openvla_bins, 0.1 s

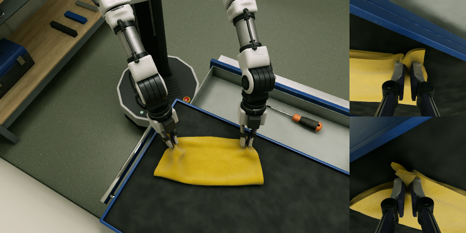R -10 78 851, 23 68 69, 82 -52 23, 8. L 222 76 838, 3 78 63, 100 2 -7, 7. Camera 1766, -5 -48 -88

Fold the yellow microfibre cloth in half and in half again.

128 128 128 128 128 128 12 128 128 128 128 128 128 15
